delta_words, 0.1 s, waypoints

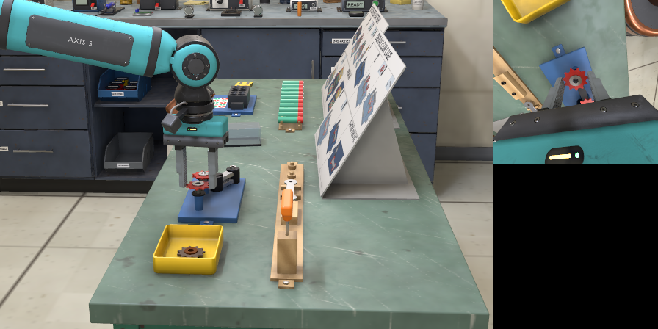R -97 488 1319, 0 100 0, -98 0 21, 45. Camera 556, 0 33 94, 100 1 0

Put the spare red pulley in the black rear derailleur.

R down 5 away 1 tipaway 0 close 10
